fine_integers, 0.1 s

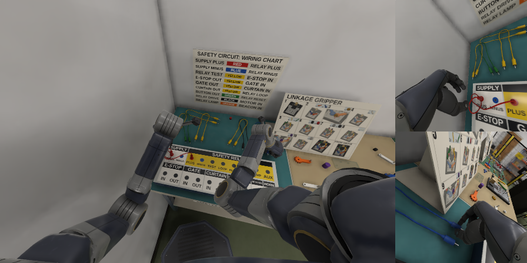R 427 -472 22, 10 -2 -100, -29 -96 -1, 1, tips 15 35 124, 16 58 125, 6 44 70, -10 40 62, -21 39 55. L 497 41 178, -6 10 -99, -98 -18 4, 27, tips 15 -26 125, 24 -68 126, 6 -68 126, -10 -40 66, -21 -39 60. Base. Head -11 52. Camera 108 -15 706, 61 -12 -78, -19 -98 0
42738,-47193,2161,30963,-4569,1536,122,1486,3466,12444,1590,5755,12503,627,4419,6965,-988,3974,6151,-2066,3916,5539,49682,4078,17814,-23767,19906,1729,2712,1498,-2587,12479,2393,-6770,12573,615,-6828,12569,-971,-4040,6597,-2130,-3868,5971,0,0,0,-1920,8990

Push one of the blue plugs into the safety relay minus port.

42593,-45954,4851,30947,-4041,3025,0,1595,4511,12135,1743,4952,12219,627,4419,6669,-988,4024,5860,-2038,3913,5421,49390,2940,18050,-22639,21975,1524,1772,1546,-3130,12328,2341,-6549,12473,615,-6608,12509,-975,-3974,6513,-2120,-3919,5877,10,16,4,-1904,8981
